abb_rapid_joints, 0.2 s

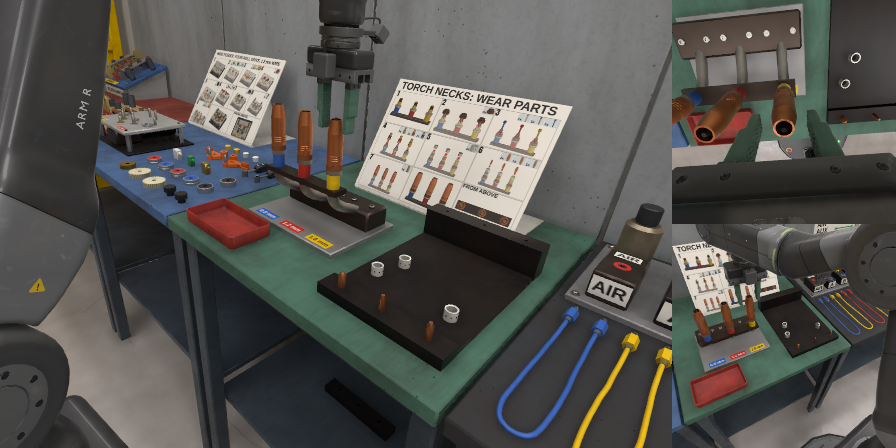R joints -14 36 55 0 88 22, 632 80 228, -1 0 -100, -13 -99 0, 48. Torso joints 413. Base. Camera 56 -346 390, 73 52 -45, 60 -80 5
MoveAbsJ [-14.3,36.4,55.3,0.4,88.5,21.8], vmax, fine, tool0;
g_MoveTo 48.4;
Set_torso [413.3];
Set_base [0.0,0.0,0.0];

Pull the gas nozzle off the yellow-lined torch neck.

MoveAbsJ [-14.2,37.0,58.7,0.3,84.5,21.8], vmax, fine, tool0;
Set_base [0.1,0.0,0.0];
